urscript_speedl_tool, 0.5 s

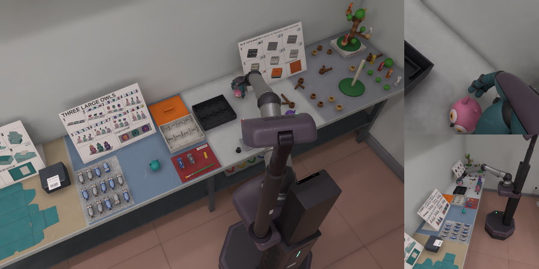R 147 1496 1380, 0 100 0, -52 0 86, 75, tips 15 1 124, 24 92 126, 7 92 125, -10 40 66, -21 39 60. Base. Camera 1526, -4 81 58, 100 5 0

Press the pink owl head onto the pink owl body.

speedl(in_tool([-0.001, -0.001, 0.001, 0.00, 0.00, 0.00]), a=5)
rq_move(80)
set_thumb([0.000, 0.011, 0.000])
set_index([0.000, -0.008, 0.000])
set_middle([0.000, -0.010, 0.000])
set_ring([0.000, 0.000, 0.000])
set_little([0.000, 0.000, 0.000])
set_base([0.000, 0.000, 0.000])
